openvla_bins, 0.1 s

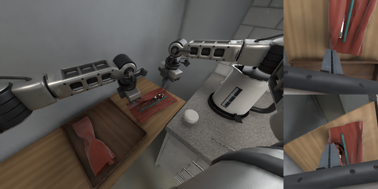R 124 -51 583, -12 67 73, 53 67 -52, 2. L -48 36 501, 4 60 80, 51 68 -53, 2. Base. Head -22 45. Camera 444, 0 -71 -71

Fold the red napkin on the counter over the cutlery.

129 128 127 128 128 128 2 129 128 127 126 129 127 4 128 128 128 128 128
